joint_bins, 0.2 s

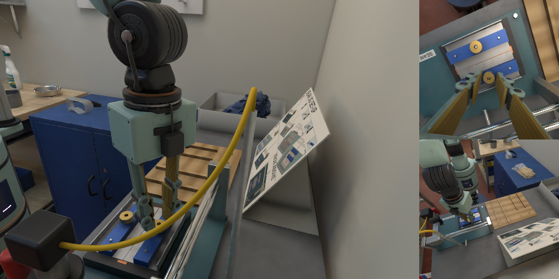R joints 3 32 113 0 35 27, 715 -39 78, 0 0 -100, 50 87 0, 34. Torso joints 155. Camera 899 -373 439, -23 87 -44, 96 28 5

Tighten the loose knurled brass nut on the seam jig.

128 128 128 128 128 66 49 128
